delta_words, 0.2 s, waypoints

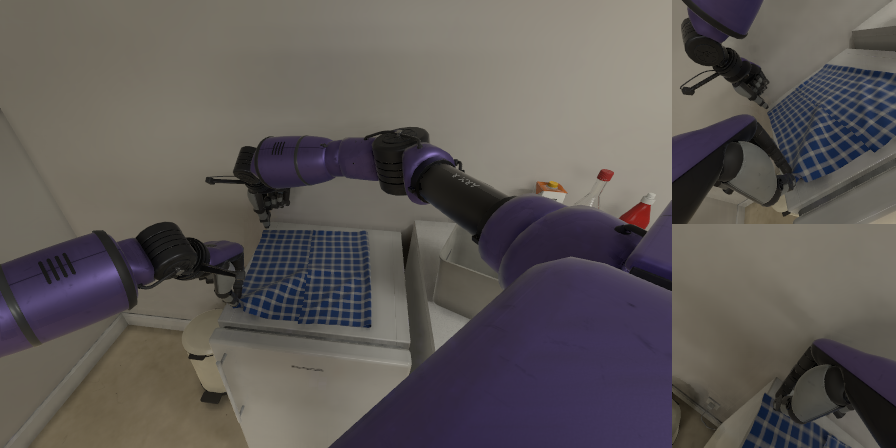R -263 665 981, 0 100 0, 7 0 100, 0, tips 26 73 217, 29 92 220, 11 79 110, -17 75 98, -39 74 89. L -284 666 597, 0 100 2, -5 2 -100, 0, tips 28 -70 215, 29 -95 217, 12 -79 109, -17 -75 98, -38 -73 89. Head -38 34. Camera 727, 1 57 82, 100 -1 0

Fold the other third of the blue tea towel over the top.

R up 2 away 5 tipaway 0t504530488i506470487m500500500r500500500l501500500 L left 1 up 1 near 4 tipaway 0t502476491i504522491m500500500r499500499l501500500 E500499
